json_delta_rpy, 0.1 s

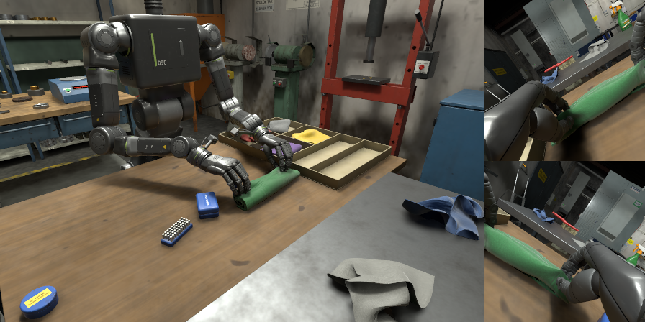R 534 -95 843, 53 21 -82, 83 11 56, 2, tips 18 44 121, 19 62 126, 4 60 126, -13 54 122, -27 55 110. L 531 88 842, 53 -21 -82, -82 10 -56, 4, tips 19 -42 122, 22 -63 127, 4 -60 126, -13 -55 123, -28 -54 109. Base. Camera 1051 -616 1272, -64 64 -42, 71 70 -2

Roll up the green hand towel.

{"right": {"position": {"x": -3.7, "y": 0.2, "z": -2.2}, "grip": 0.00}, "left": {"position": {"x": -4.4, "y": 0.2, "z": -2.6}, "rotation": {"roll": 0.2, "pitch": -0.6, "yaw": 0.0}, "grip": 0.00}}
